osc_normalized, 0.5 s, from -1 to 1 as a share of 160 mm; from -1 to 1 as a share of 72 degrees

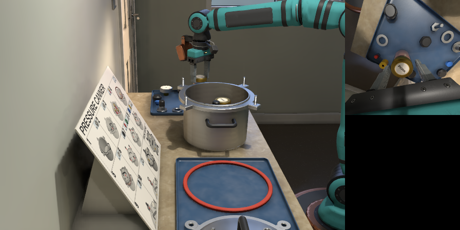R 570 -346 956, 0 0 -100, 77 63 0, 67. Camera 820 1115 1439, -9 -91 -40, -100 9 0

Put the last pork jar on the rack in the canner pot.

[-0.003, -0.003, 0.138, 0.004, 0.003, 0.000, 0.20]
